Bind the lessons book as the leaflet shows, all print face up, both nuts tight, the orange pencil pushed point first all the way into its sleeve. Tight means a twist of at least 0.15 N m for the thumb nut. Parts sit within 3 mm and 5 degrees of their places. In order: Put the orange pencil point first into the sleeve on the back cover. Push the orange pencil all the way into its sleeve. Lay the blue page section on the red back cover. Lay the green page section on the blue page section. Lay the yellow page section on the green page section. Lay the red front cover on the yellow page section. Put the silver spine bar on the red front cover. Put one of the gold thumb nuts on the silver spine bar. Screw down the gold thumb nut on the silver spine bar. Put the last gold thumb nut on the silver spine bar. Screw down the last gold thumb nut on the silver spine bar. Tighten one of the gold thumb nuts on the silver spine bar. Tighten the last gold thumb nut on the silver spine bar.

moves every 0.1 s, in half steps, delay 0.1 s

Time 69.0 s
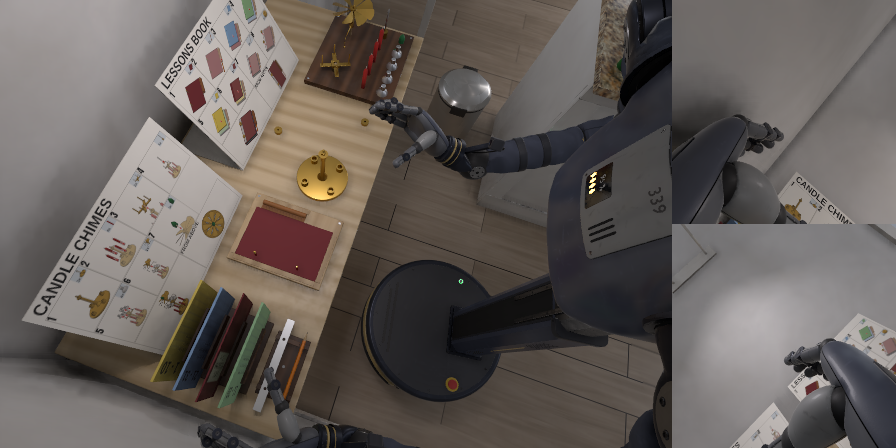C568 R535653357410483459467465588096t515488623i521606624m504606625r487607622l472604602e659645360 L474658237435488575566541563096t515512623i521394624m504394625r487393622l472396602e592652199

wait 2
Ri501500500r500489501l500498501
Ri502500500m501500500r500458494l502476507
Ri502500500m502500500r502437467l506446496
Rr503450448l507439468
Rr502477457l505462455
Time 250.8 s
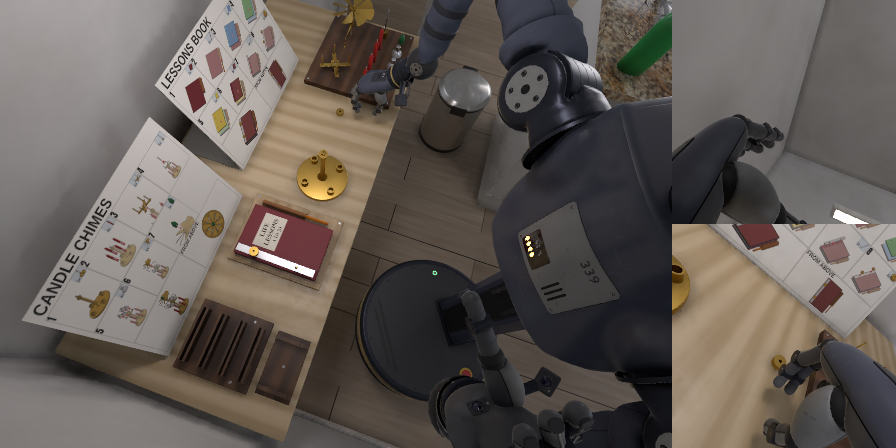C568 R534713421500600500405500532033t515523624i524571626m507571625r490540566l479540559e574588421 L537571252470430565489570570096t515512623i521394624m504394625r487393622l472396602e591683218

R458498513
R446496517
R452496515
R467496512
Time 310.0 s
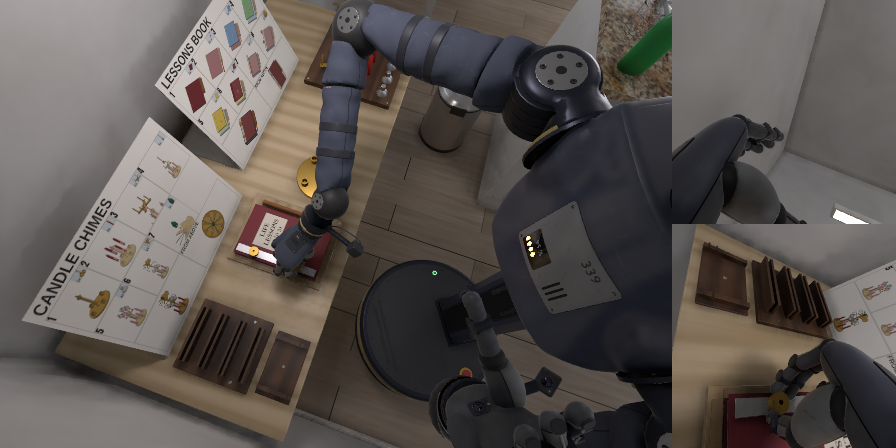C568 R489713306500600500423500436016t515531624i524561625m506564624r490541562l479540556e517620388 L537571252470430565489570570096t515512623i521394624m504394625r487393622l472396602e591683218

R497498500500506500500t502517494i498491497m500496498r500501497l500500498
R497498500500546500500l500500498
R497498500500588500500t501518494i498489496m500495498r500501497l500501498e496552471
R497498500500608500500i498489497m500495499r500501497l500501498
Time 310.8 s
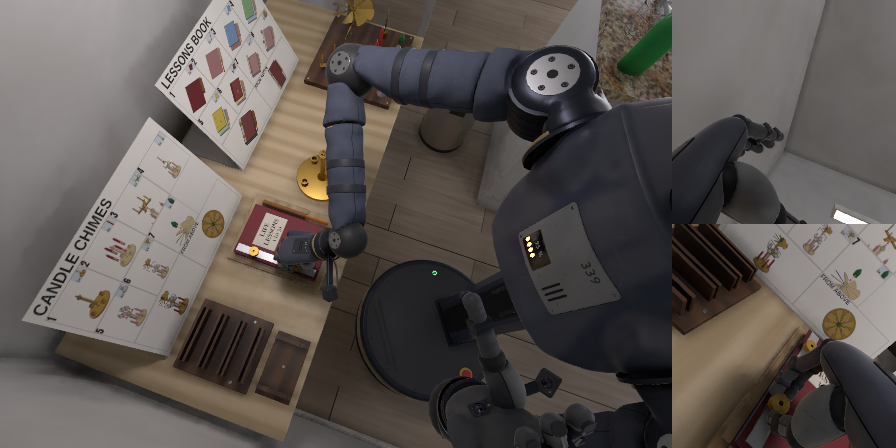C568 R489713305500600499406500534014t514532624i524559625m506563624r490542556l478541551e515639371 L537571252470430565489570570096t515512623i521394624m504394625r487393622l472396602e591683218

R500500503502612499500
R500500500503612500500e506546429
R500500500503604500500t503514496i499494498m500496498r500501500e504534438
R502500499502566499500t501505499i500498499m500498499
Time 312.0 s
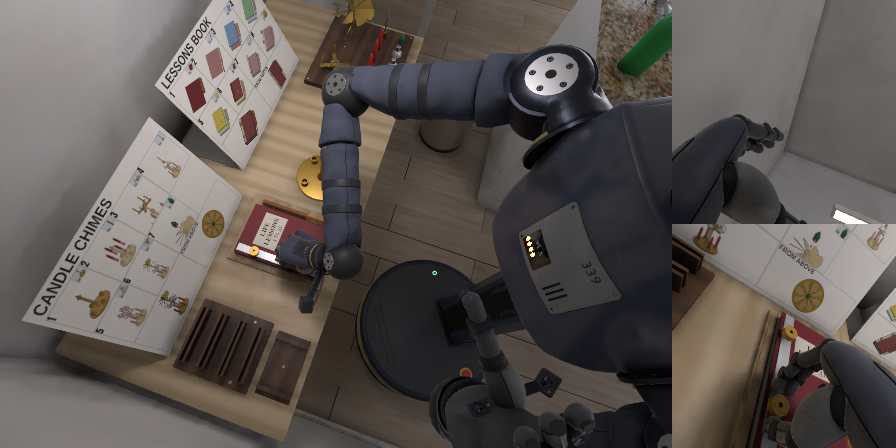C568 R489713306500600500405500531030t514524624i524569626m506569625r490541560l478541554e514634375 L537571252470430565489570570096t515512623i521394624m504394625r487393622l472396602e591683218

R502500499498388501500r500500504l500500503e517440571
R502498499497388500500l500500502
R500498503499396498500r500500502e509436543
R497498502497434500500
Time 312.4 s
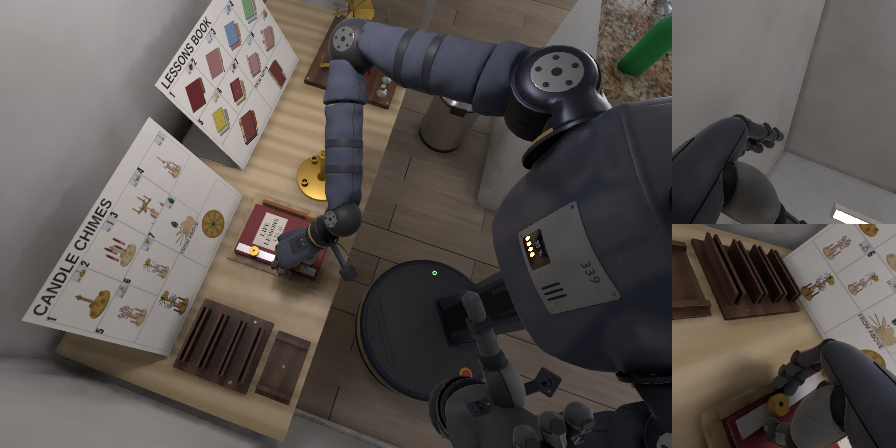C568 R489713306500600501412500452031t515524624i524570626m506570625r490541565l478540558e517621387 L537571252470430565489570570096t515512623i521394624m504394625r487393622l472396602e591683218

R497498500497474500500l500500501
hold
Rt500503501i500495500m500496501l501499501
Rt500511501i500489500m500489501
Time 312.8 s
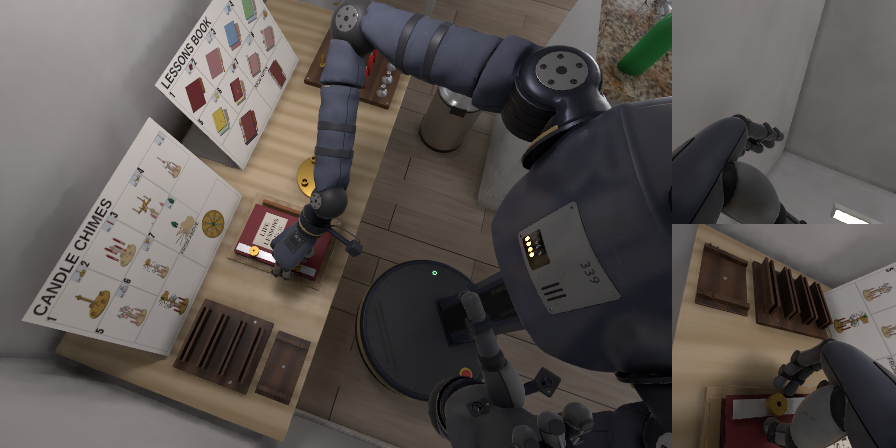C568 R489713306500600500424500435031t515524624i524570626m506570625r490541566l478540559e517619388 L537571252470430565489570570096t515512623i521394624m504394625r487393622l472396602e591683218

Rt500511500i500492500m500490500
Rt501506498i499496499m500497498
Rt501512496i499495498m500497497r500500498l500500498
Rt502519493i498491496m499493496r500500497
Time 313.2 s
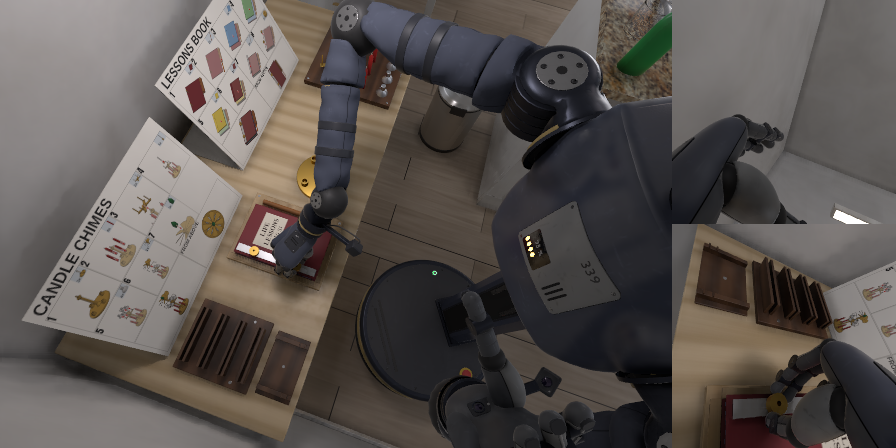C568 R489713306500600500424500435017t515530624i524562625m506561625r490540566l479539560e517619388 L537571252470430565489570570096t515512623i521394624m504394625r487393622l472396602e591683218

Rt502519494i499490497l501500497
Rr500500497
Rr500500497l501501497
Ri498490497
Rr500500497l500500498
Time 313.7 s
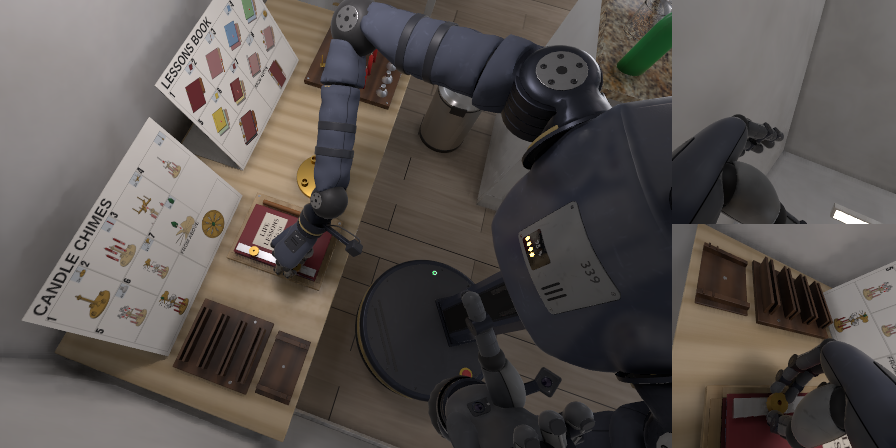C568 R489713306500600500424500435014t515531624i524561625m506560624r490540561l480539555e517619388 L537571252470430565489570570096t515512623i521394624m504394625r487393622l472396602e591683218

Rl500500498
Rr500501497l500500498
R500498500500508500500
R500500500500546500500
R499500498500588500500m500495499r499501498l500501499e496554471
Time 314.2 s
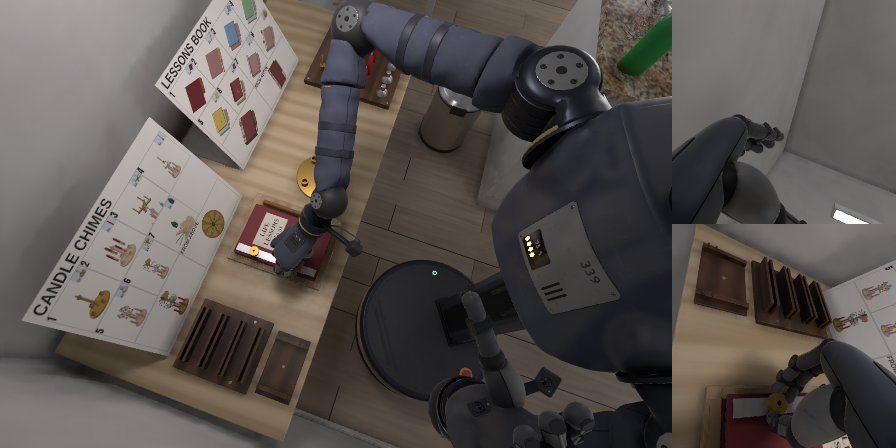C568 R489713306500600500420500440014t514531624i524561625m506559624r491541558l479540552e518622388 L537571252470430565489570570096t515512623i521394624m504394625r487393622l472396602e591683218

R499500498500608500500
R499502498501612502500e482562431
R499502498503614500500t504519494r500502499l500501499
R499500498502614499500e486558416
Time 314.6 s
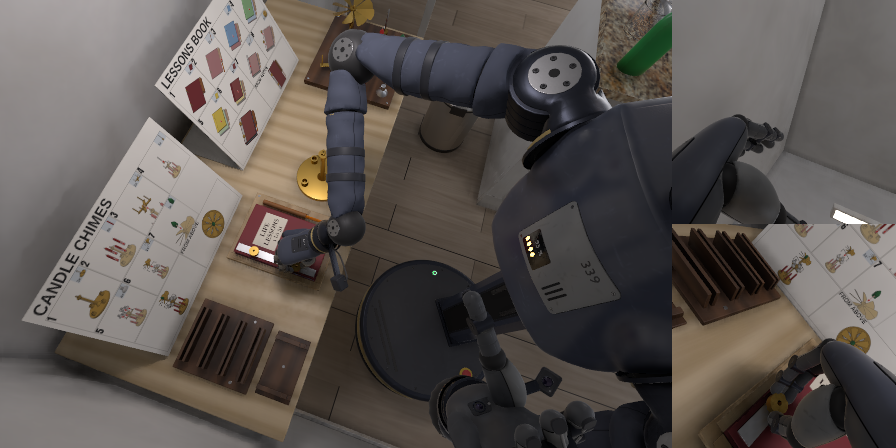C568 R489713306500600499401500514013t513531624i524560625m506559625r490542556l479541551e515635375 L537571252470430565489570570096t515512623i521394624m504394625r487393622l472396602e591683218

R499500498502614499500
R499500498503614500500e498552422
R500500500503612500500
R500500500500604500500t504514496i499493498m500496498e508540440
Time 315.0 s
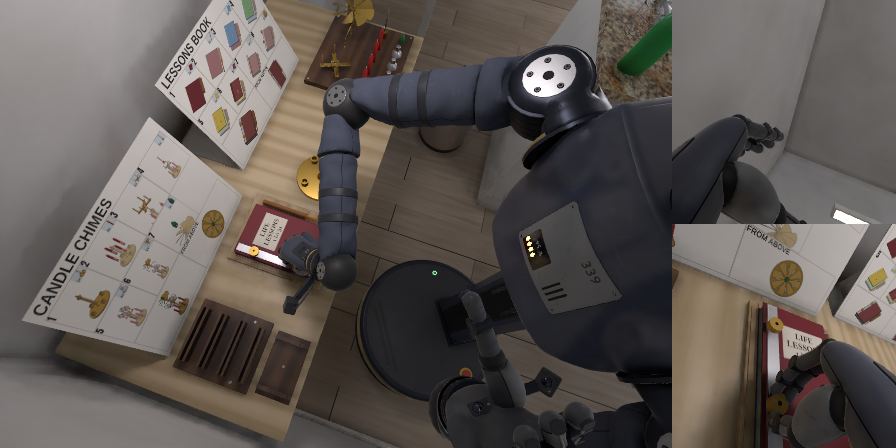C568 R489713306500600500444500583013t512532624i524560625m506560625r490543556l478541551e515646359 L537571252470430565489570570096t515512623i521394624m504394625r487393622l472396602e591683218

R500500500500566500500t502505499i500498499m500498499
R500500500502518499500t500499500i500501500m500501500
R498500501500460500500t501497500i500502500m500501500
R498500501500414500500t501497500i499503500m500503500e488462545
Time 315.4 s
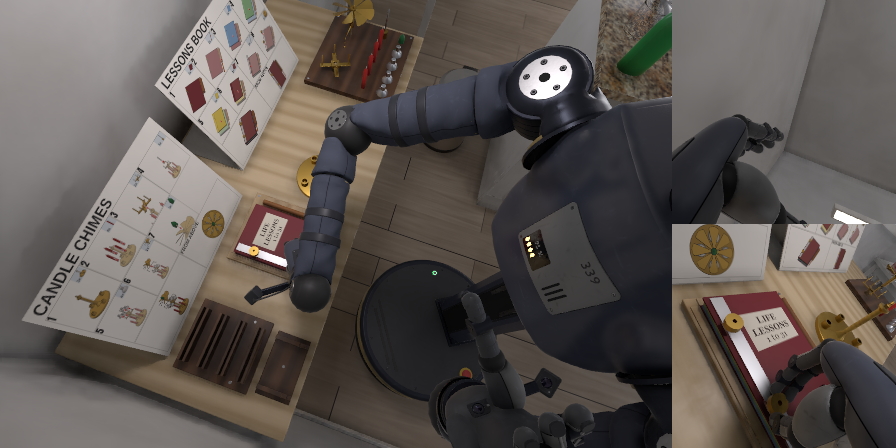C568 R489713305500600500474500597016t511530624i524562625m506562625r490543556l478541551e515648357 L537571252470430565489570570096t515512623i521394624m504394625r487393622l472396602e591683218

R500498500500392500500t501496500i500504500m500504500
R500500500500388500500t501494500i500507500m500507500r500498504l500500503e493448569
R500500500500388500500t502496500r500499503l500499503
R501500502500388500500r500498507l501498506e507442579
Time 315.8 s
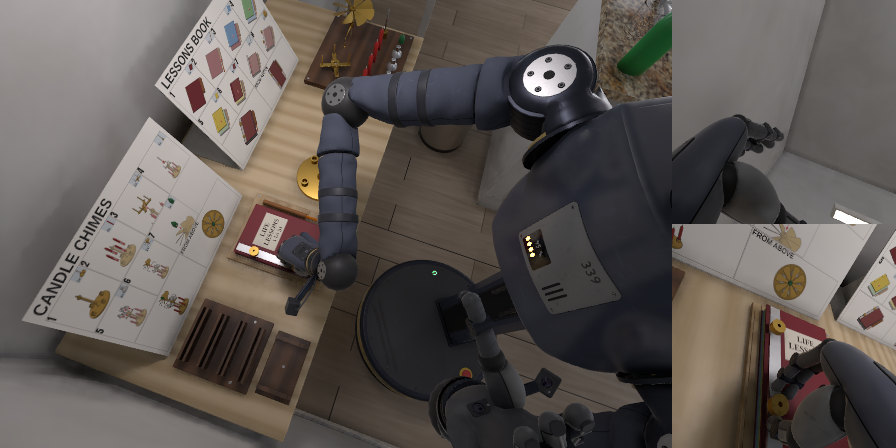C568 R489713306500600500413500550027t513525624i524567625m506567625r490542558l478541552e514637371 L537571252470430565489570570096t515512623i521394624m504394625r487393622l472396602e591683218

R503500500499388498500t502500500m501502500r500499504l500499504
R503500500499390498500r500500504l500500503e517438571
R500498500497390500500r500500502l500500502
R498498501497396500500r500500502e509440540
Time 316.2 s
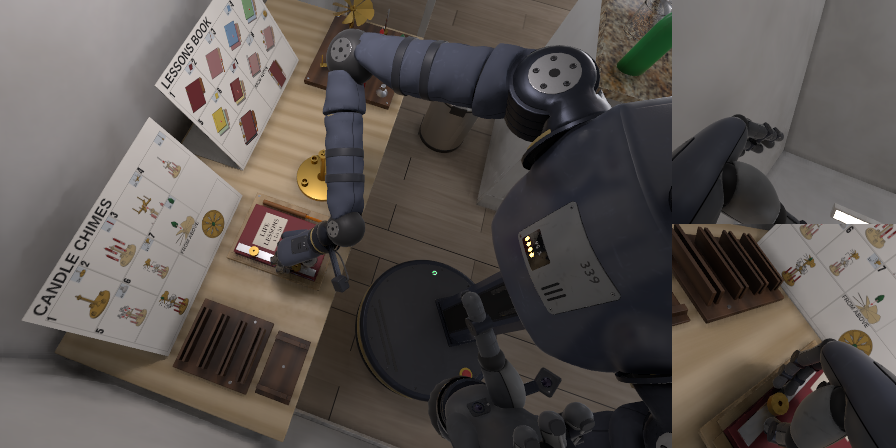C568 R489713306500600501405501470031t515524624i524570625m506570625r490541563l478540557e517624385 L537571252470430565489570570096t515512623i521394624m504394625r487393622l472396602e591683218

R498498501498434501500
Rr500500502l501500501
Rr500499501
R499500498499500498500t500503500i500496500m500496500r500499501
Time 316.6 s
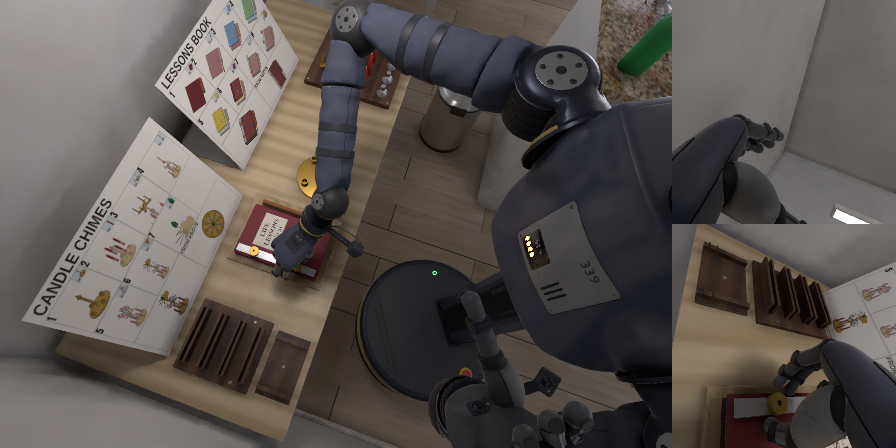C568 R489713306499600500424500435031t515524624i524570625m507570625r490541565l479540559e517619388 L537571252470430565489570570096t515512623i521394624m504394625r487393622l472396602e591683218

R500500500t500511500i500489500m500488500
Rt500504500i500498500m500498500
Ri500498500m500498500
Rt500501500i500498500m500498500
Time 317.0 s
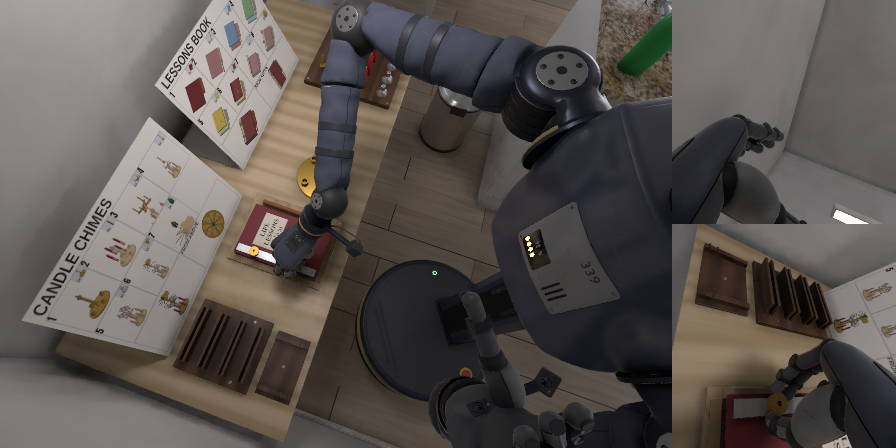C568 R489713306500600500424500435019t515529624i524564625m507564625r490540566l479540559e517619388 L537571252470430565489570570096t515512623i521394624m504394625r487393622l472396602e591683218

Rt501509498i499493499m499493499r500500499l500500499
Rt502517495i498490497m499491496r500500497l500500497
Rt502519494i498490497m499491496
Rr500500497
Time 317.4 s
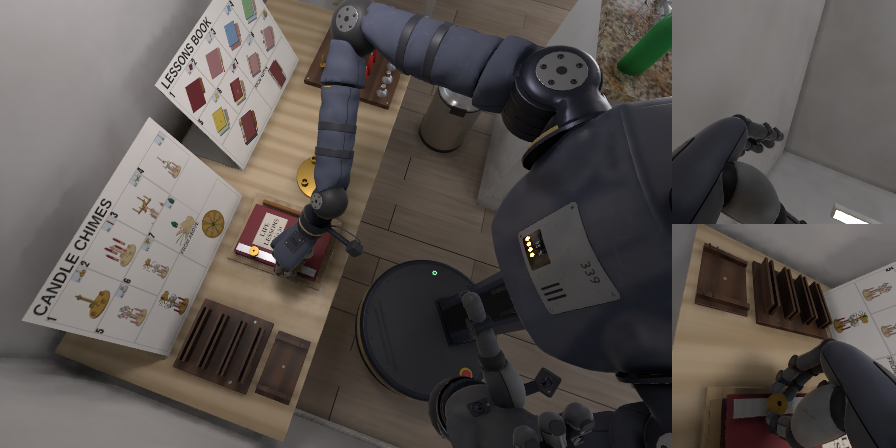C568 R489713306500600500424500435014t515531624i523561625m506561625r490540564l479540557e517619388 L537571252470430565489570570096t515512623i521394624m504394625r487393622l472396602e591683218

Rt501518494m500492497r500500497l501501498
Rl501501498
Rr500500497l500501498
hold
Ri499490497r500501497l500500498
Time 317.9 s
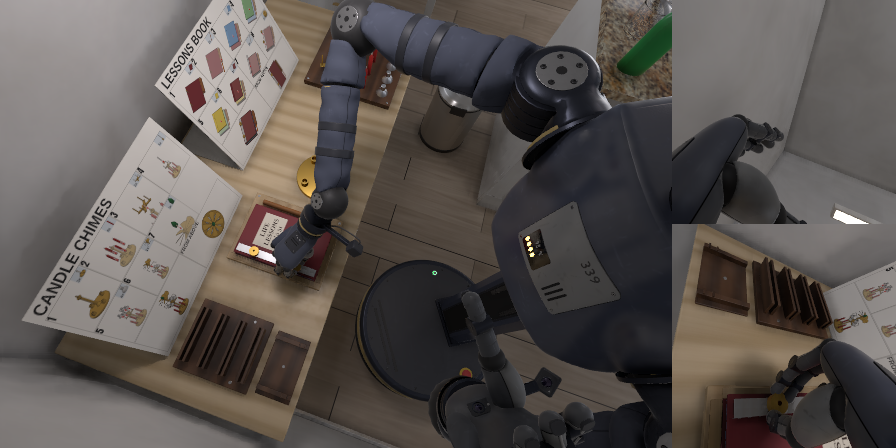C568 R489713306500600500424500435013t515532624i523560625m506560625r490540559l479541554e517619388 L537571252470430565489570570096t515512623i521394624m504394625r487393622l472396602e591683218

hold
R500500500500506500500l500501498
R500500500500534500500r499501498
R500500500500562500500e500538483
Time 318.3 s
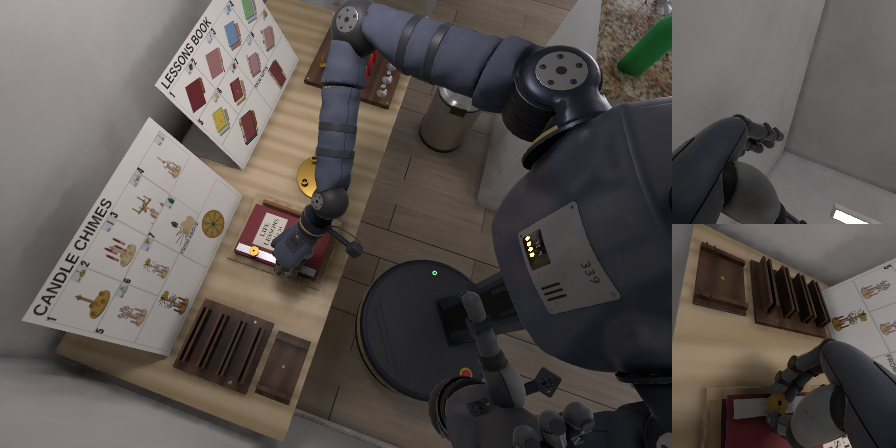C568 R489713306500600500418500443013t514532624i525560625m506560625r490541557l478542552e517621388 L537571252470430565489570570096t515512623i521394624m504394625r487393622l472396602e591683218

R500500500500576500500
R497500500500580500500r500502499l500500499
R497500500500580500500e485542452
R498500501503580500500t505518494
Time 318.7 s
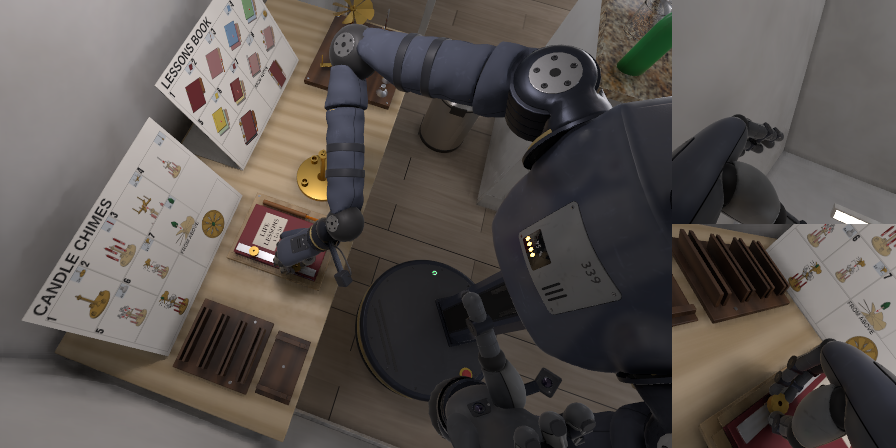C568 R489713305500600499400500498013t512532624i525559625m506560625r490543556l478542551e516630380 L537571252470430565489570570096t515512623i521394624m504394625r487393622l472396602e591683218

R498500501503580500500
R498500501502580499500e491540440
R500500500502580499500t507519494
R500500500503580500500
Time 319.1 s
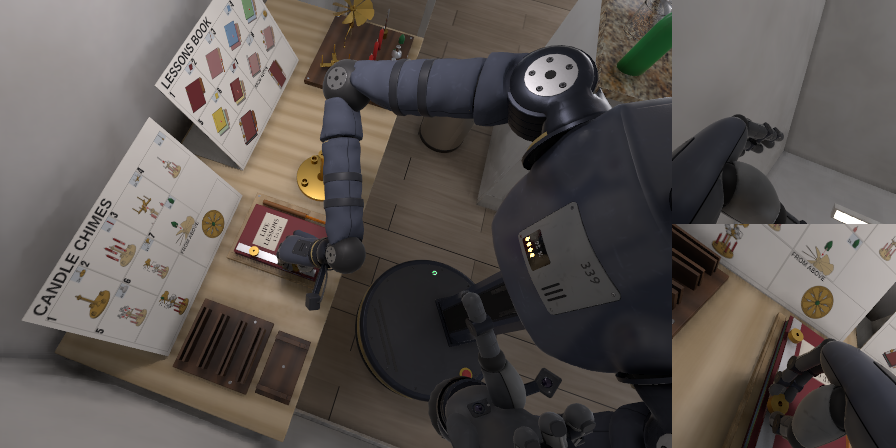C568 R489713305500600499416501554012t511532624i525559625m506560625r490543555l478542551e514639368 L537571252470430565489570570096t515512623i521394624m504394625r487393622l472396602e591683218

R500500500501580502500e501536447
R500500500500576500500
R500500500500558500500t509519494
R501500502502538499500
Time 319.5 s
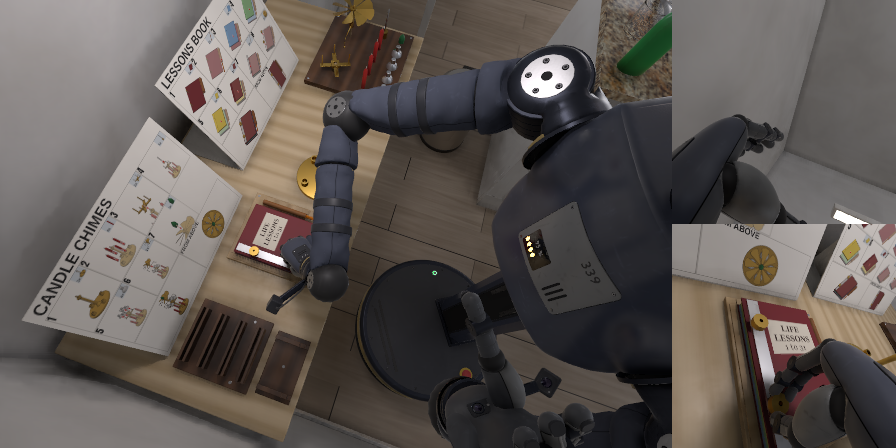C568 R489713305500600500455500589012t511532624i525559625m506561625r490543555l478542551e515646359 L537571252470430565489570570096t515512623i521394624m504394625r487393622l472396602e591683218

R500500500500528500500
R500500500500492500500
R500500500500482500500t511518494i497491496
hold
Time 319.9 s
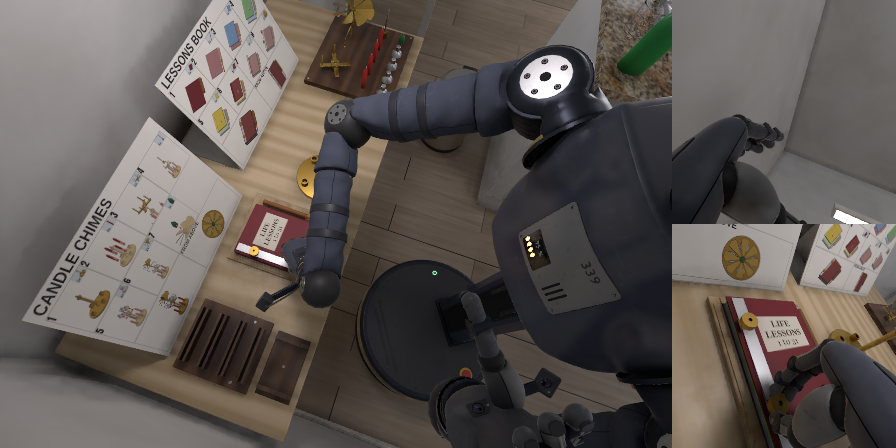C568 R489713305500600500457500590013t512532624i525559625m506561625r490543555l478542551e515647358 L537571252470430565489570570096t515512623i521394624m504394625r487393622l472396602e591683218

R500500500
hold
R500500500500504500500t509522492i497489496m500489496
R501500502500516500500t509524491i497488495m500489495
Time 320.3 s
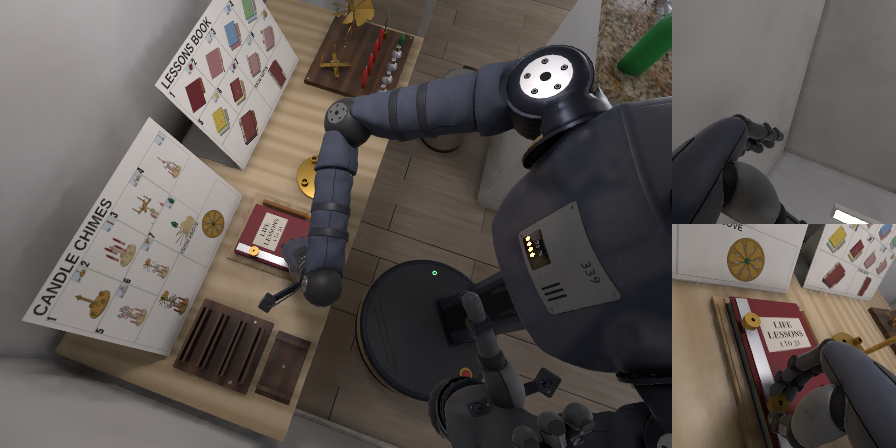C568 R489713305500600500458500591013t513532624i524559625m506561625r490543555l478542551e515647358 L537571252470430565489570570096t515512623i521394624m504394625r487393622l472396602e591683218

R501500502500524500500
R500500500500518500500i497487495
hold
Rt510524490
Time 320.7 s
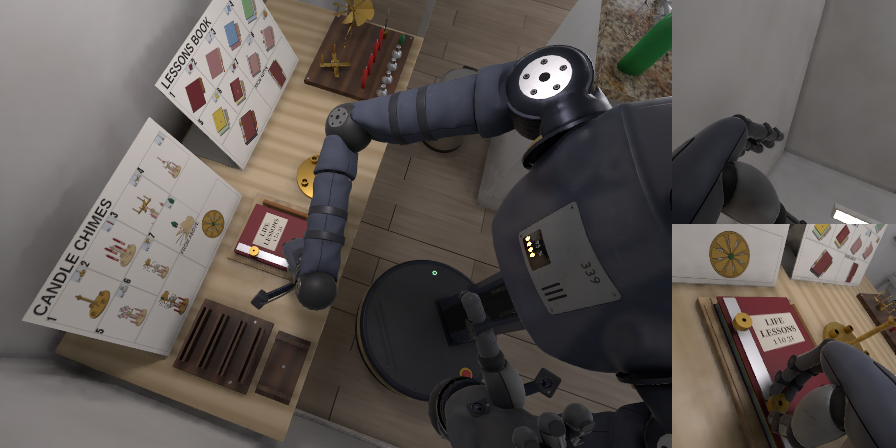C568 R489713305500600500468500595013t513532624i525559625m507561625r490543555l478542551e516649357 L537571252470430565489570570096t515512623i521394624m504394625r487393622l472396602e591683218

hold
hold
R500500500500514500500
R500498500500526500500e499502488
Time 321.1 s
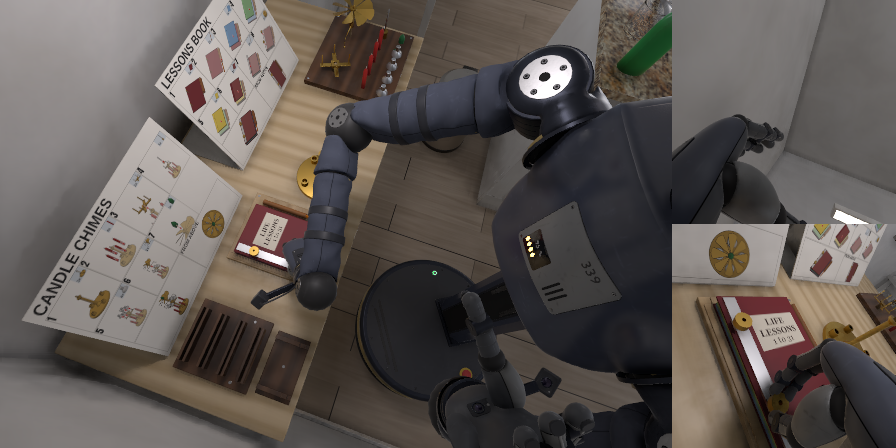C568 R489713305500600500471500596012t513532623i525559625m507561625r490543555l478542551e516649356 L537571252470430565489570570096t515512623i521394624m504394625r487393622l472396602e591683218

R500498500500520500500
hold
Rt511524491i496487495m499488495
hold
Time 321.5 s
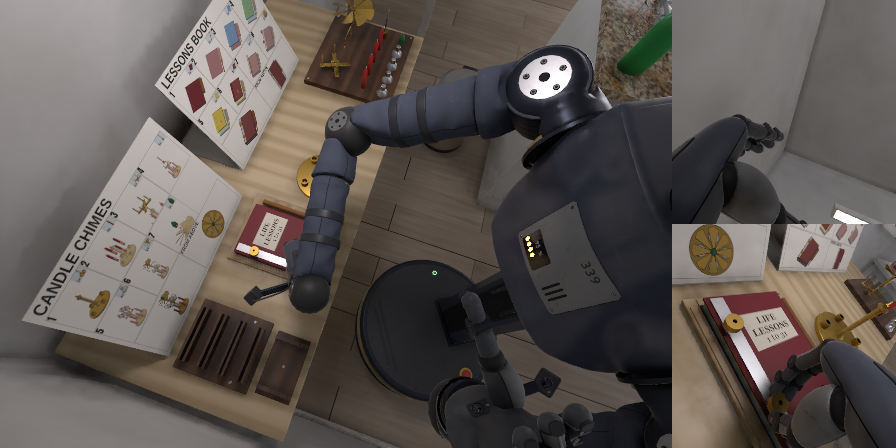C568 R489713305500600500479500598013t513532623i525559625m507561625r490543555l478542551e516649355 L537571252470430565489570570096t515512623i521394624m504394625r487393622l472396602e591683218

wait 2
Rt506512497i498493498m500494498
Rt500501500i501500500m501500500
Rt500499500i500501500m500502500
R502500499500498500500t500498500i500503500m500503500
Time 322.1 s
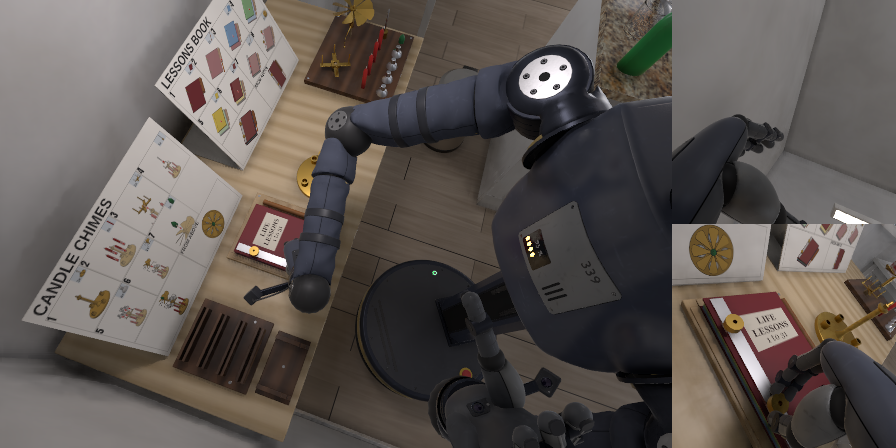C568 R489713306500600500479500598016t513531624i525561626m507562625r490543555l478542551e516649355 L537571252470430565489570570096t515512623i521394624m504394625r487393622l472396602e591683218

R502500499500472500500t501497500i499503500m499503500
R500500500500442500500t501493500i500508500m500507500r500499502l500499501e491474531
R501500502500428500500t501492500i499510499m500508500r500496504l501498505
R501500502500426500500t501494500i500507500r500499505l500499504
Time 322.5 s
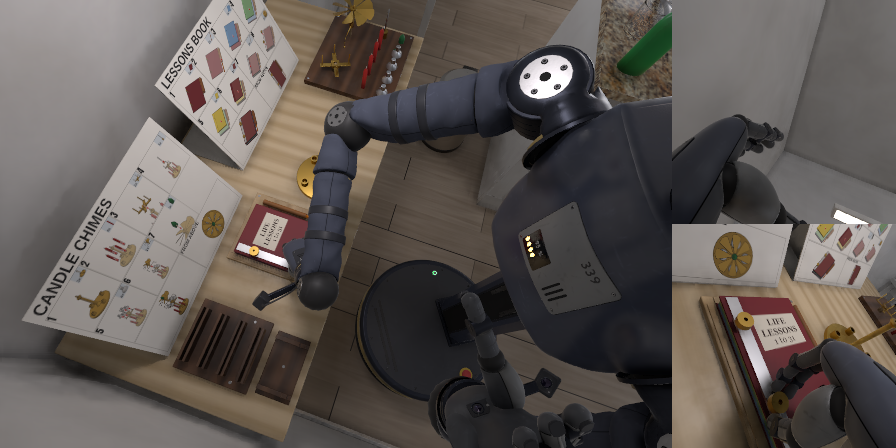C568 R489713305500600500453500588027t513526624i524567626m506568625r490543556l478541551e514645360 L537571252470430565489570570096t515512623i521394624m504394625r487393622l472396602e591683218

R501500502500426500500r500499503l501498504e495464548
R500498503500430500500t501499500r500501505l501499504
R500494500500456500500l501499504
R500488500500482500500
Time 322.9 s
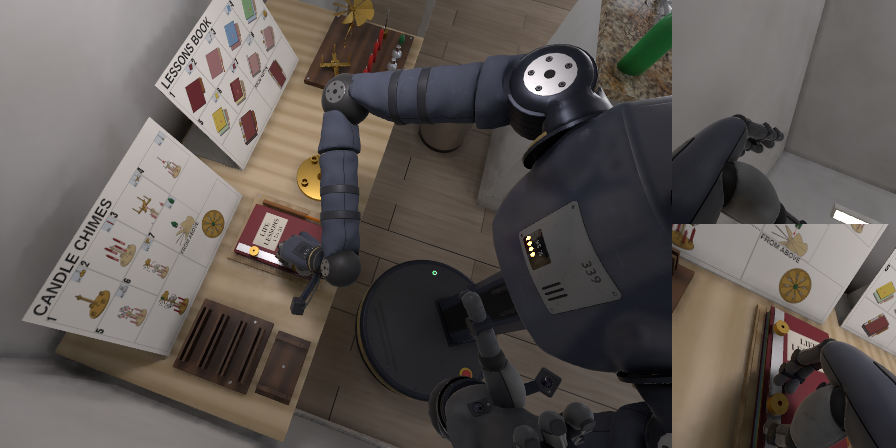C568 R489712306500600500415499553036t514521624i524573626m506572625r490541562l479539557e514639369 L537571252470430565489570570096t515512623i521394624m504394625r487393622l472396602e591683218

R497478502500482500500r500500502
R492470506500470500500l500500501
R477480512500464500500r500499501
R462494515499462498500r500499501e504464539
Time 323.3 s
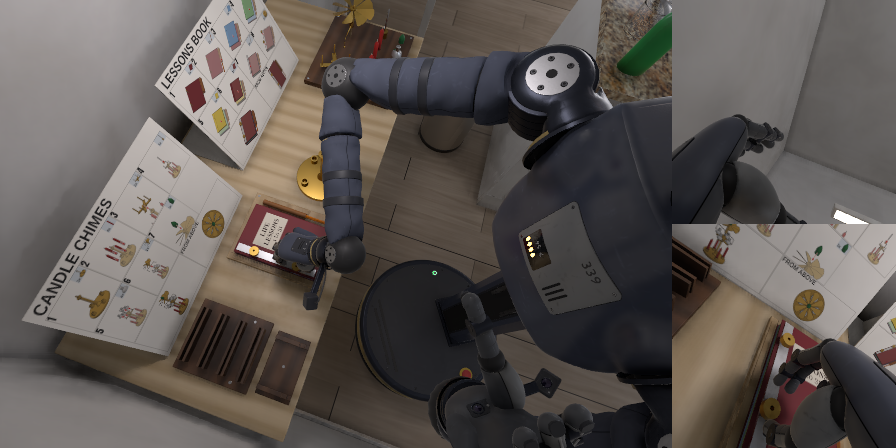C568 R488708306500600500407499537036t515521624i524572626m506572625r490541565l479539559e514633374 L537571252470430565489570570096t515512623i521394624m504394625r487393622l472396602e591683218

R450498516497462500500e504462536
R446496514498462501500
R447496516500462500500
R450498519500462500500
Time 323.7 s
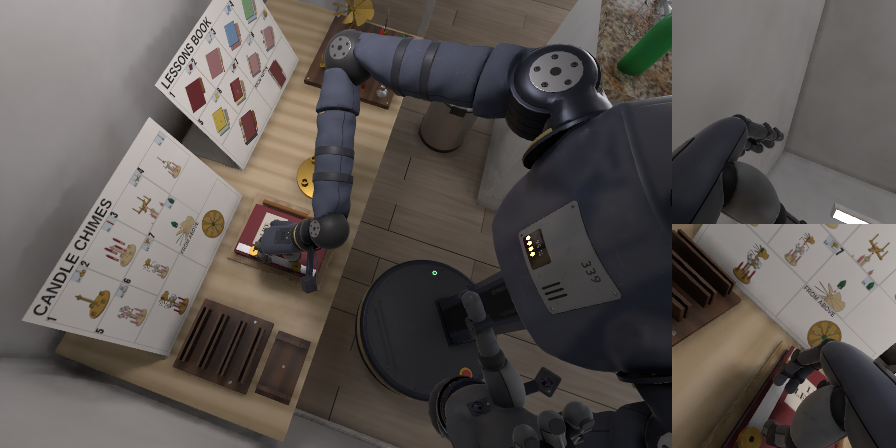C568 R477707310500600500400500509036t515521624i524572626m506572625r490540566l479539560e515626382 L537571252470430565489570570096t515512623i521394624m504394625r487393622l472396602e591683218

R450500519498462501500
R451502518500462500500
R457508516500464500500
R467514512500468500500e499484506
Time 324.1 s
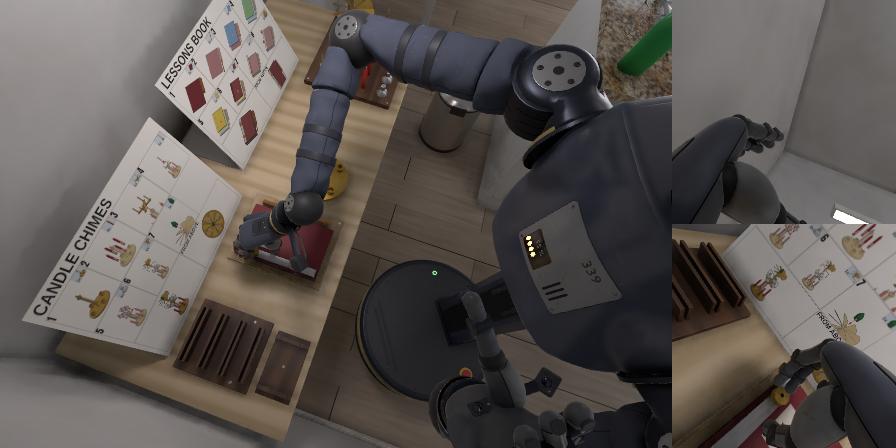C568 R467708314500600500402500481036t515521624i524572626m506572625r490540566l479539560e516622386 L537571252470430565489570570096t515512623i521394624m504394625r487393622l472396602e591683218

R482524506498474501500e497494500
R496530501498482501500t500503500i500495500m500495500
R502520499500490500500t500511500i500487500m500488500
Rt500511500i500487500m500488500
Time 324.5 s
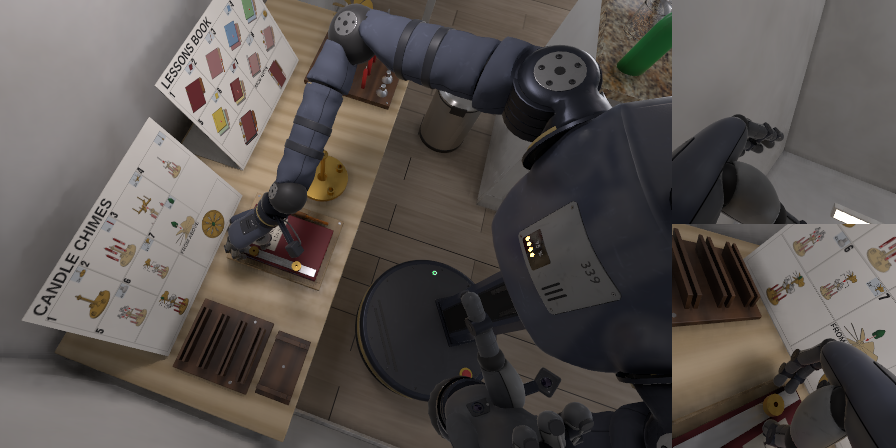C568 R463713315500600500407500464032t515523624i524570626m506570625r490540566l479539560e516622385 L537571252470430565489570570096t515512623i521394624m504394625r487393622l472396602e591683218

Rt500510501i499493500m500494500
Rt500504500i499497500m500496500
Rt501504498i499495498m500497498r500500499l500500499
R500500500t503514495i499491497m499491497r500500497l501500497
